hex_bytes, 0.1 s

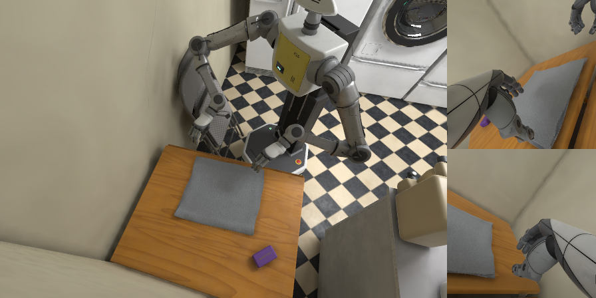R -153 1007 668, -31 87 -39, -54 -50 -67, 32, tips 15 26 134, 24 75 135, 7 75 135, -11 76 131. L 171 1027 528, -35 89 -28, 71 45 55, 80, tips 11 -3 134, 25 -99 135, 7 -99 135, -11 -99 131. Camera 1889, -2 86 52, 100 2 0

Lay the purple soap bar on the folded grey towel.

7E9808792800800800B0780080080080080080080080080080080080071775D84B7AE80C81A36F800800800800800800800800800800800800
